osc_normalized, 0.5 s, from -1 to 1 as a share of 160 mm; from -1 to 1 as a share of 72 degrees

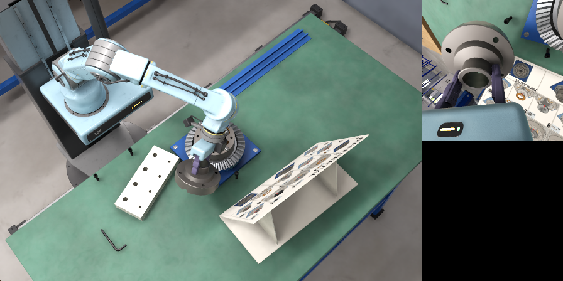R 649 87 193, 15 -48 -87, -25 83 -50, 52. Base. Camera 1176 -290 1453, -39 30 -87, 66 75 -4

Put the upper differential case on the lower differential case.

[-0.121, 0.223, 0.077, 0.000, -0.001, -0.070, -0.16, 0.000, 0.000, 0.000]
